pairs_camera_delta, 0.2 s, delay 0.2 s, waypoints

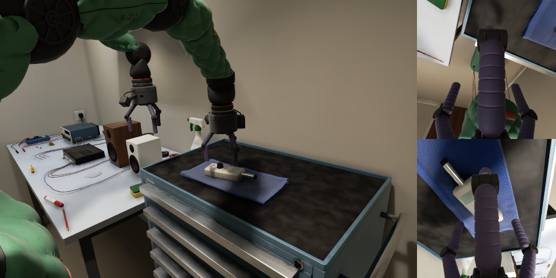R 51 62 771, 7 95 29, -52 29 -80, 97. L -201 -30 850, 6 96 29, 99 -8 6, 102. Camera 1331, -7 -95 -29

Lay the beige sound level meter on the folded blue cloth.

R: position x=+20 y=-30 z=-111 rotation rx=-0.3 ry=-0.1 rz=+0.2 grip=+4 | L: position x=+0 y=+0 z=+0 rotation rx=+0.4 ry=+0.0 rz=-0.2
